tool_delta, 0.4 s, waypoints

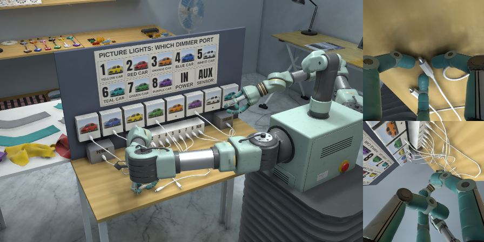R 207 700 1459, -89 46 -7, 26 38 -89, 32, tips 0 29 102, 18 11 146, -19 10 146. L -155 923 1156, 0 100 0, -57 0 82, 28, tips 0 22 132, 19 -11 132, -19 -11 132. Base. Camera 924, 0 47 88, 100 0 0

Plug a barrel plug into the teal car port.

R500500500t500500499i500500500m500501500 L500499501500500500501t500500500i500500500m500500500 B500500500
